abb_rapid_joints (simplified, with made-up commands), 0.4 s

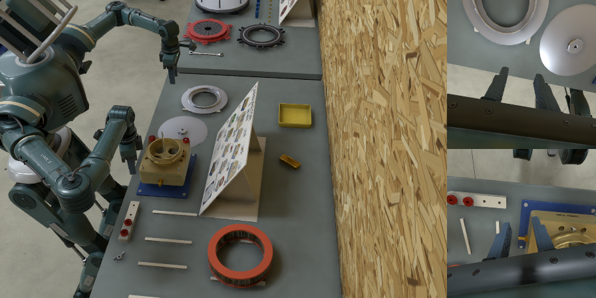R joints 87 43 -88 130 -92 91 69, 326 -130 967, 0 0 -100, -31 95 0, 35. L joints 68 79 -64 118 88 -96 38, 372 361 982, 0 0 -100, 0 -100 0, 43. Torso joints 406. Base. Camera 743 -1135 2019, -8 72 -68, 99 10 -1
T_ROB_R: MoveAbsJ [86.9,43.4,-88.2,130.2,-91.9,91.3,68.7], v10, fine, tool0;
T_ROB_R: g_MoveTo 34.7;
T_ROB_L: MoveAbsJ [68.1,78.6,-64.1,117.9,88.4,-96.1,38.1], v10, fine, tool0;
T_ROB_L: g_MoveTo 43.1;
Set_torso [406.4];
Set_base [0.0,0.0,0.0];

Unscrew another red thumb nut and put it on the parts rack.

T_ROB_R: MoveAbsJ [87.2,35.3,-87.5,127.0,-91.1,92.3,88.8], v100, fine, tool0;
Set_base [0.1,0.0,0.0];
